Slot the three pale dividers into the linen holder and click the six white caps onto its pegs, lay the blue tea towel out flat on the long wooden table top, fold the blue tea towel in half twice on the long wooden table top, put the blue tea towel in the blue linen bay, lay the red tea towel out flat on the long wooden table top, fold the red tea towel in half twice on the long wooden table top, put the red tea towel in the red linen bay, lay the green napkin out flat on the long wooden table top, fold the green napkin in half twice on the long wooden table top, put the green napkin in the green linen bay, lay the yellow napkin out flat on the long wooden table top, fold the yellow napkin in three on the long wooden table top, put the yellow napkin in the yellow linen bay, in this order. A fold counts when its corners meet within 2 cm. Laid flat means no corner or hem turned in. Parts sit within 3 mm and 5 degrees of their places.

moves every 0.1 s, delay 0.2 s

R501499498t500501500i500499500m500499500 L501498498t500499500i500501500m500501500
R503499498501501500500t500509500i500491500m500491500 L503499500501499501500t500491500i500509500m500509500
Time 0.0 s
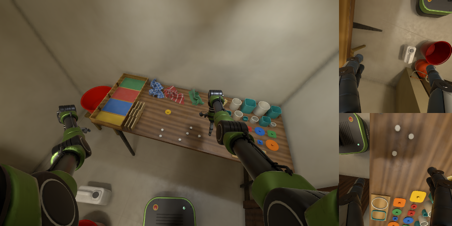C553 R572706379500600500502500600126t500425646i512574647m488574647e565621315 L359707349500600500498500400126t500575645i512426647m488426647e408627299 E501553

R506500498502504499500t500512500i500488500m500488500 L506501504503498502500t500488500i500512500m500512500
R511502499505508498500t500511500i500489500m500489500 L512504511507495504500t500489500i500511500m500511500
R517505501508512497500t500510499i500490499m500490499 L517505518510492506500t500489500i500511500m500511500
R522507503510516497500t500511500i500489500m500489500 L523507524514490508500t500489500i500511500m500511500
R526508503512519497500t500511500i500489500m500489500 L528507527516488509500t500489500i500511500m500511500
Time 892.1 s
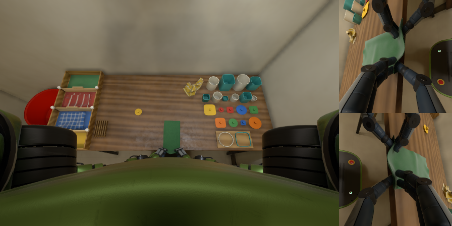C569 R513742271450562561501430572000t500492647i512508648m488508648e604639237 L492743272550563560500569428000t500507647i512494648m488494648e398641237 E500569

R501489508493500500500 L500488509492500500500
R500485510490500500500 L500485511490500500500
R499481513489500501500 L501482514489500499500
R499479518488500501500 L502479519488500499500
R500477523489499501500 L503477524489500499500
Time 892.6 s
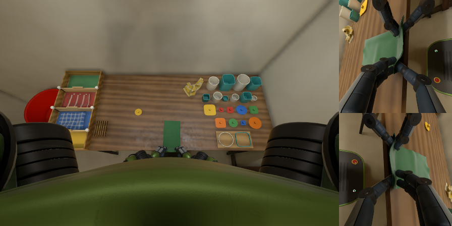C569 R513739273451567556500436577000t500492647i512508648m488508648e600639222 L491739275549568555499563423000t500507647i512494648m488494648e401641226 E500569

R501478528490500501500 L504477529490500499500
R502480531492500501500 L503479531492500500500
R503483533493500501500 L502482533494500500500
R503485534495500500500 L502486534495500500500
R503489535496500500500 L501490534496500500500
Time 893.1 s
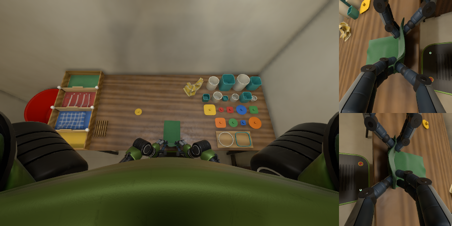C569 R514731283450573546501447585000t500492647i512508648m488508648e580641206 L492731284550574545500552415000t500507647i512494648m488494648e417643212 E500569

R502492535496500500500 L501493535496500500500
R502496536496500500500 L502496536496500500500
R502499536496500500500 L502499537496500500500
R502503536495500500500 L501503537495500501500
R502506536494500500500 L501506536493500501500
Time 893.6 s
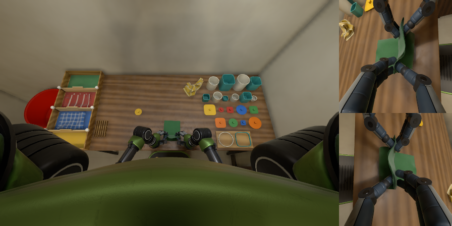C569 R514728296450576542501452588000t500492647i512508648m488508648e567646210 L493728297550576541500547412000t500507647i512494648m488494648e429647216 E500569

R502509535492500500500 L501510535492500501500
R502511534490500499500 L501513533491500500500
R502514532489500499500 L501516532489500500500
R502516530488500499500 L501518529488500500500
R502519527487500500500 L501519527486500501500
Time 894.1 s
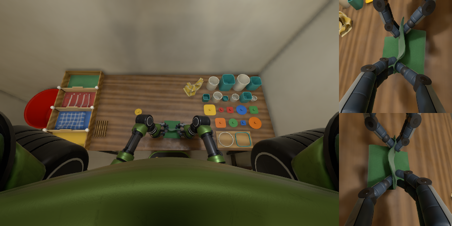C569 R515731309450579534501461592000t500492647i512508648m488508648e559651225 L493731311550580533499539408000t500507647i512494648m488494648e438652229 E500569

R502519523487500500500 L501518523487500501500
R502517519488500500500 L501516520488500500500
R501514514490500500500 L501513515490500500500
R500509509492500500500 L501509510493500500500
R499506505 L501505506495500500500
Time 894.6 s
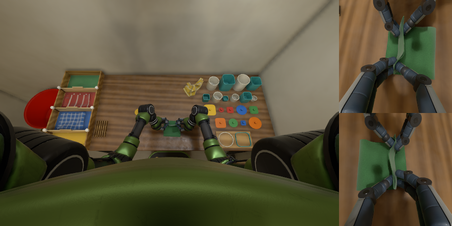C569 R518738318450584522502476597000t500492647i512508648m488508648e557654242 L496739320550584518498522403000t500507647i512494648m488494648e446654248 E500569

hold
hold
L500500500
hold
hold
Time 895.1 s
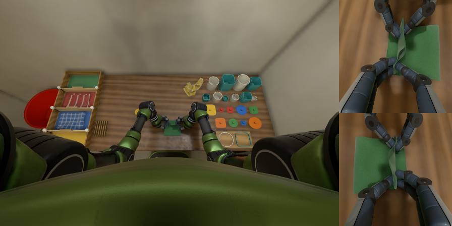C569 R518740320450585517502482598000t500492647i512508648m488508648e556654250 L497741322551585513498517401000t500507647i512494648m488494648e448654256 E500569

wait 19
R500499501 L500499501
R500499503t500506497i500496498m500496498 L500498502t500495497i500503498m500503498
R500498506t500494499i500506499m500507499 L500498505t500507499i500492499m500492499
R500498508t500484499i500515499m500515499 L500497508t500518499i500483499m500483499
R500497511t500482499i500517499m500517499 L500497511t500520499i500481499m500481499
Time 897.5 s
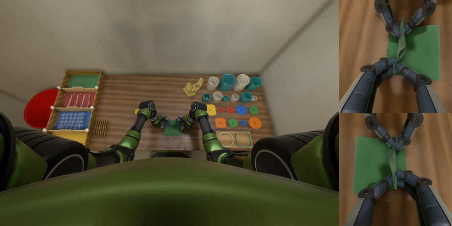C569 R518740321450585517502482598000t500492647i512508648m488508648e556654250 L497741323550585513498517401000t500507647i512494648m488494648e448654257 E500569

R501497513m500512500 L500497513t500514499i500486499
R500497515i500506500 L500498515m500493500
R500497517t500498500i500502500 L499498516i500498500
R499497517 L499499516500500501500
R500497516500500499500 L498497517
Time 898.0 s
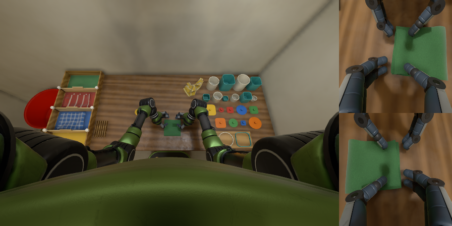C569 R518739325450585517502482598033t500474646i512525647m488524647e555654254 L497740327551585513498517401034t500526645i512475646m488475647e449653260 E500569

R503494514501501498500 L497494513501499502500
R506489510502501496500 L496489510502499503500
R510484505503501494500 L494484504503499505500
R513480501504501493500 L492480500504499507500
R514479498504502492500 L491479498504498508500
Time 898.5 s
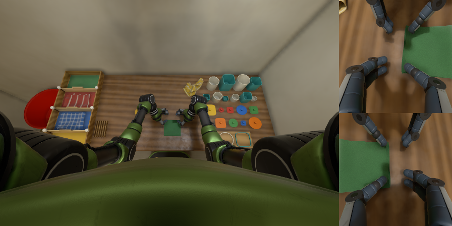C569 R519737331452586518502481598034t500473646i512525647m488525647e555653259 L496738333549586514498518402034t500526645i512475647m488475647e450653265 E500569

R514480496504502492500 L491479498504498508500
R512483497503502493500 L493483498504498507500
R509488498502501495500 L494487499503499505500
R505492500
hold
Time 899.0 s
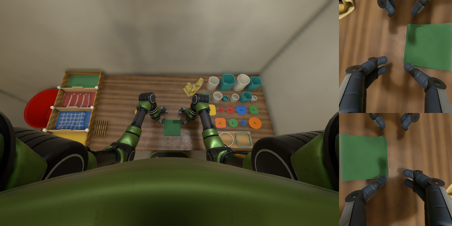C569 R525730331461589523502476597034t500473646i512525647m488525647e555654253 L492731333540590520498523403034t500526645i512475647m488475647e449654259 E500569

R501498499
hold
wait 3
R500499498
hold
hold
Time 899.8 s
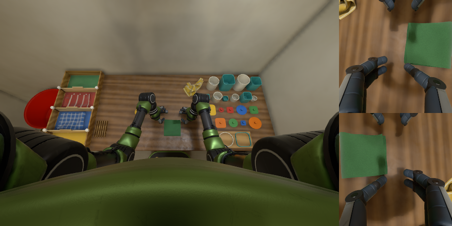C569 R526729331463590523502476597034t500473646i512525647m488525647e555654252 L492730333538590521498524403034t500526645i512475647m488475647e448654258 E500569

hold
R504496500502501499500t500497500i500504500m500504500 L502500497500501502500t500504500i500496500m500496500
R510492501505502498500t500488500i500512500m500513500 L505502494499502504500t500513500i500487500m500487500
R521485504509504496500t500485500i500515500m500516500 L508504489498504506500t500519500i500481500m500481500
R531478507512505494500 L511507484497506509500i500484500
R538472510514507493500i500507500 L514508480496507511500
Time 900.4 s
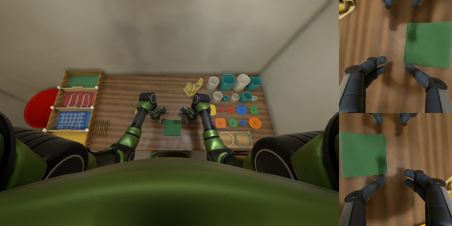C569 R527728331464590525503474597041t500470646i512529647m488529647e556654250 L492730332537591521497523403042t500531645i512471647m488471647e449654257 E500569

R541467512516507492500 L516508477496508513500
R538462513517507492500 L517508477496509513500
R533457515517506493500 L518508477496510513500
R527453517516505494500 L518508478496513513500
R522451518515504494500 L518508479496515513500
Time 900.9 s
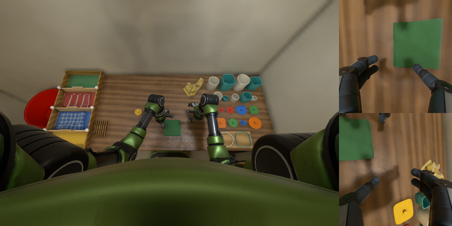C569 R540718335474586543507457590065t500458646i512540647m488541647e556654241 L497733325525596514485518403073t500546645i512456647m488456647e451653259 E500569

R519448520515504495500 L519508482496517513500
R518447520515503495500 L518509483496519513500
R517448519514503496500 L518510486496518511500
R515452518513503496500 L515510487496516510500
R512461515511502497500 L511511490497512507500
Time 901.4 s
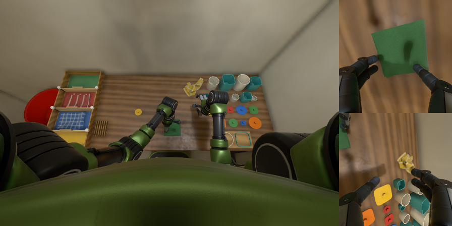C569 R550699343484577561508439579065t500458646i512541647m488541647e555654237 L503737318509599506464509407073t500546645i512455647m488456647e457652264 E500569

R508471511508502497500 L507511493498508505500
R504482506505501498500 L503511496
L501510498500502501500
L500508499
L499506499
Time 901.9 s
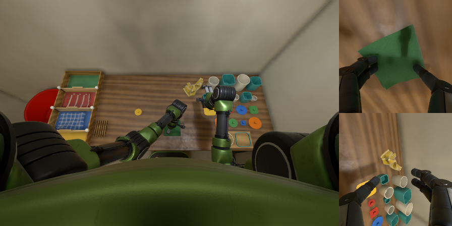C569 R555684349489569571507429570065t500458646i512541647m488541647e555654238 L507741314500600501449501414073t500546645i512455647m488456647e464650269 E500569

L499504499
Lm500499500
hold
hold
L498503498500499500500m500499500
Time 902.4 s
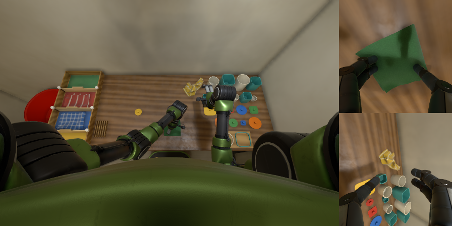C569 R555683349489568572507428569065t500458646i512541647m488541647e555654238 L508743314500600501448501414074t500546645i512455647m488456647e465649270 E500569

L498503496500497500500t500500501i500499500
L497503494500493500500
L496502492500490500500m500499500
L495503489500487499500
L494503488500485499500
L493502486500483499500
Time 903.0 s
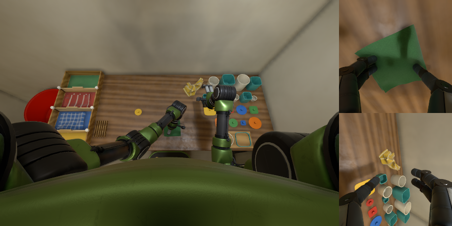C569 R555683349489568572507428569065t500458646i512541647m488541647e555654238 L507743313499600501454501411074t500545646i512454647m488454647e465650269 E500569

L493502485500483499500
L493502485501483500500t500502500i500501500m500501500
L493502485501483500500
L493502486501484500500t500503500
L493502487500485499500m500502500
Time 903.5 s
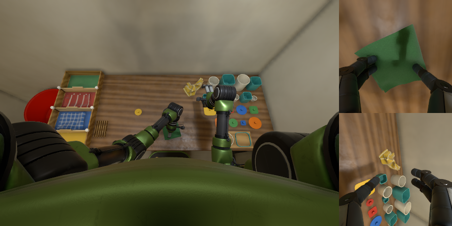C569 R555683349489568572507428569065t500458646i512541647m488541647e555654238 L505743309499600501474501403074t500545646i512454647m488454646e460652265 E500569

L494503490500488499500
L495503492501490499500
hold
hold
hold
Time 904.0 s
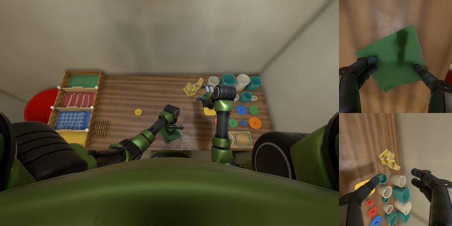C569 R555683349489568572507428569065t500458646i512541647m488541647e555654238 L503743305500600501491501400074t500546646i512455646m488455646e456653261 E500569

hold
R500499499 L498503496500498500500t500503500
L498503494500495500500
L496503491500491500500
L495503489501488500500t500502500
L493503486501485500500
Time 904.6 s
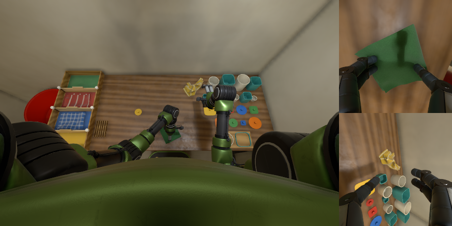C569 R555683349489568572507428569065t500458646i512541647m488541647e555654238 L503743305500600501494501400075t500547645i512455646m488455646e455653260 E500569

L493503485501483500500
L492502484500481500500t500501500
L492502484500481500500
L492503484500480500500
L492503485501481500500m500501501
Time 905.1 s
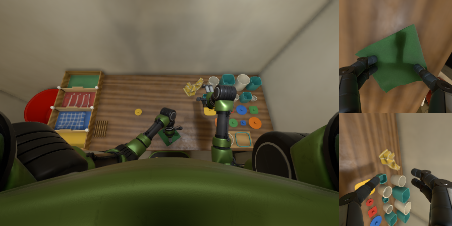C569 R555683349489568572507428569065t500458646i512541647m488541647e555654238 L501743301500600501512501401075t500546645i512455646m488455646e451654254 E500569

L493503485501480500500
L493502484501481499500
L493503483500481499500t500502501
L493503483500481499500m500502500
L493502483500480500500
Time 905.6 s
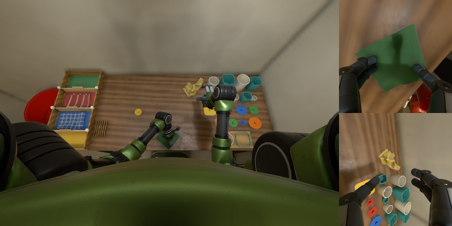C569 R555683349489568572507428569065t500458646i512541647m488541647e555654238 L499743296500600501537501407074t500546645i512455646m488454647e445654247 E500569

L493503483500480500500
L493503484500480500500
L493503484500481500500t500501500
L492503484501481500500
L492503484501481500500
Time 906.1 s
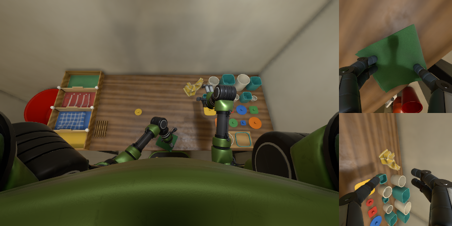C569 R555683349489568572507428569065t500458646i512541647m488541647e555654238 L497743291500600501559500420074t500547646i512455646m488455647e440654240 E500569

L492503484500481500500
L493503485500483500500
L494503487500486500500
L496503490500489500500
L497503492
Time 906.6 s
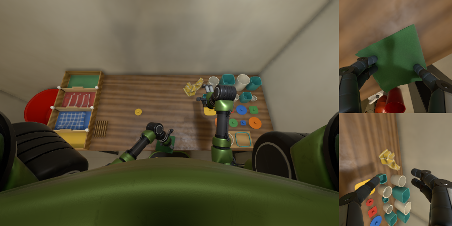C569 R552683350488568572506428569065t500458646i512541647m488541647e554654239 L493743286500600501578500438074t500547646i512455646m488455647e433652231 E500569

hold
L498503496
hold
Lt500500499
Lt500500499m500501500
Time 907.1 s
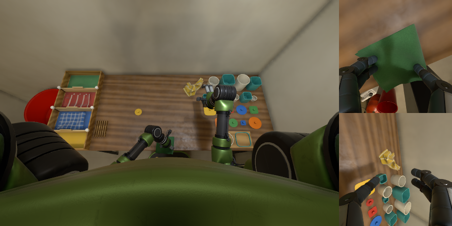C569 R552683350488568572506428569065t500458646i512541647m488541647e554654239 L492743284500600501584500445074t500547645i512455646m488456647e431651229 E500569

Lm500500501
Lt500500501m500500501
Lt500499501
L498502497500499500500
L498502496500497500500
L498501495500495500500m500499500
L498499495500494500500
L498495495
L498490497500497500500
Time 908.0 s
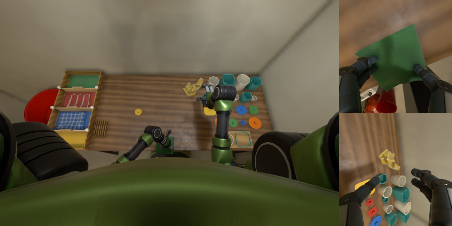C569 R552683350488568572506428569065t500458646i512541647m488541647e554654239 L492743283500600502585501447074t500546645i512455646m488455647e431651228 E500569

L499487498
L499487499
L500490499
L500493500
hold
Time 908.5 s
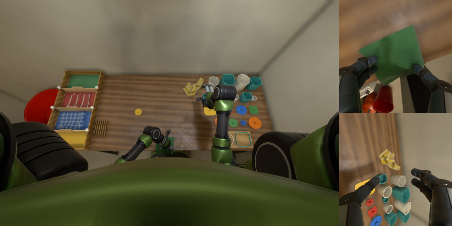C569 R552683350488568572506428569065t500458646i512541647m488541647e554654239 L491739282500600501587501451074t500546646i512455646m488455647e429650226 E500569

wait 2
L500500499
hold
L500500499501502500500t500499500i500501500
L500499498502505499500t500493500i500506500m500505500
L499499497504510499500t500497500i500504500m500503500
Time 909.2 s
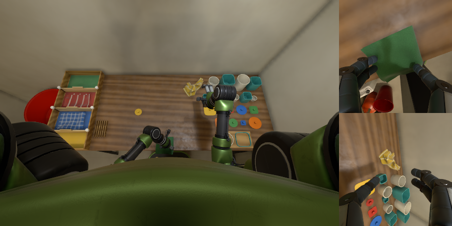C569 R552683350488568572506428569065t500458646i512541647m488541647e554654239 L491738282500600501587501451074t500546646i512455646m488455647e429650225 E500569

L499498496505515499500t500494500i500505500m500505500
L499497495507519499500t500501500i500501500m500502500
L500496494508521499500t500501500i500499500
L500496494508522498500i500499500
L499497493508522498500
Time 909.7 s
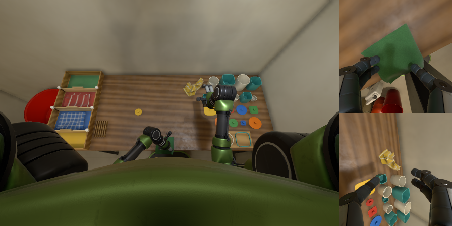C569 R552683350488568572506428569065t500458646i512541647m488541647e554654239 L491737282502600507578503437064t500541646i512460646m488459647e428650225 E500569

L499497494508522498500
L499497494509523498500
L499497495509523499500
L498497495509523499500
L499496495508522499500
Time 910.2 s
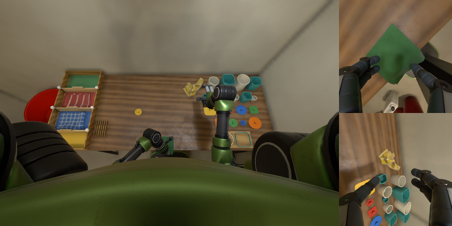C569 R552683350488568572506428569065t500458646i512541647m488541647e554654239 L491736280508598517556510418066t500542646i512459646m488459647e424649223 E500569

L499496495508522498500
L499496495508522498500
L499496494508523498500
L499496494509523498500
L500496495509523498500
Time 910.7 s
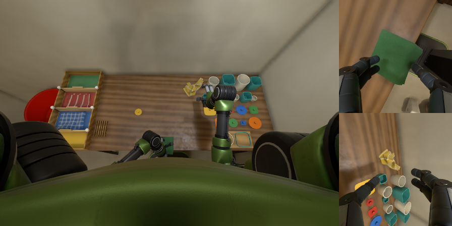C569 R552683350488568572506428569065t500458646i512541647m488541647e554654239 L491735278516596525530519406066t500542646i512459646m488459647e421648222 E500569

L498498494510521498500
L497499491511519496500
L495502487513515494500
L493505484515512490500
L492507481517509488500
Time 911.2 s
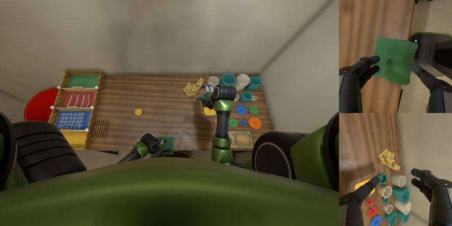C569 R552683350488568572506428569065t500458646i512541647m488541647e554654239 L490734276528591531503531405066t500542646i512459646m488459647e417646220 E500569

L491509480518507487500
L491513483518506489500
L493518487518504493500
L495522492517502495500
L498524496516501497500
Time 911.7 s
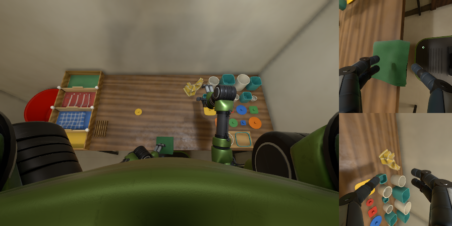C569 R552683350488568572506428569065t500458646i512541647m488541647e554654240 L488737270544577546499551414066t500542646i512459646m488459647e404640219 E500569

L500522500513501498500
L502519503510501499500
L502514505508501499500
L501510508
L501506510503500500500
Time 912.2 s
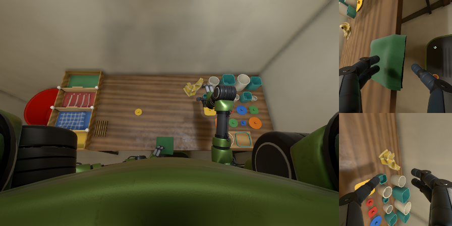C569 R555683349489568572507428569065t500458646i512541647m488541647e556654238 L489745270548566558498566425066t500542646i512459646m488459647e398640239 E500569

L500504513
L500502515
L500501516
L500500514
L500500512
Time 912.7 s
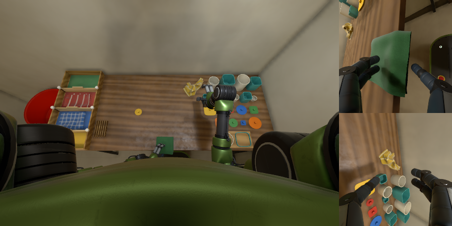C569 R552683350488568572506428569065t500458646i512541647m488541647e555654239 L487748275547564561499569428066t500542646i512459646m488459647e401642232 E500569

L500500508
hold
hold
hold
hold
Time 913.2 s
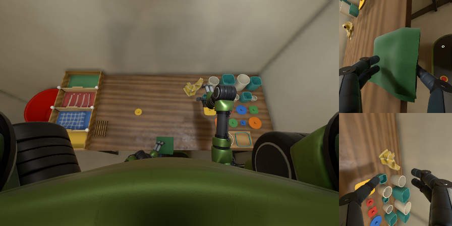C569 R552683350488568572506428569065t500458646i512541647m488541647e554654239 L487748279547564560499569428066t500542646i512459646m488459647e406643223 E500569

hold
L500498500
L500497499
L500495499
L500494499
L501493499
L501493499
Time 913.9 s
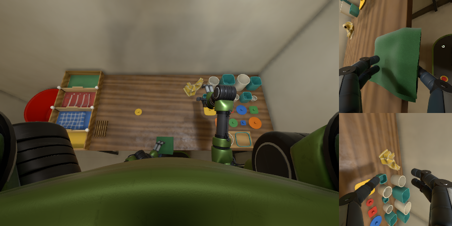C569 R552683350488568572506428569065t500458646i512541647m488541647e554654239 L487747279547564561499569428066t500542646i512459646m488459647e406642223 E500569

L501492498
L500492498
L500491498
L500491499
L500491499
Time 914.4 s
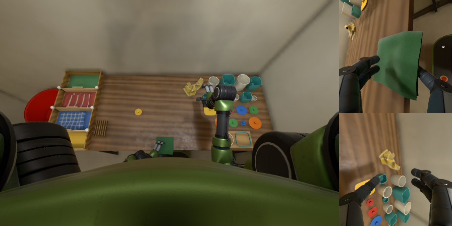C569 R552683350488568572506428569065t500458646i512541647m488541647e554654239 L487744278547564561499569428066t500542646i512459646m488459647e404642223 E500569

L500491499
L500491499
L500491500
L501491500
L500491500
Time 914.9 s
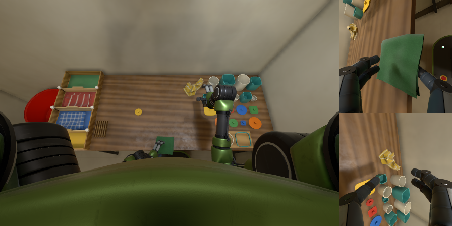C569 R552683350488568572506428569065t500458646i512541647m488541647e555654239 L487741278547564560499569428066t500542646i512459646m488459647e402640222 E500569

L500491500
L500492500
hold
hold
hold
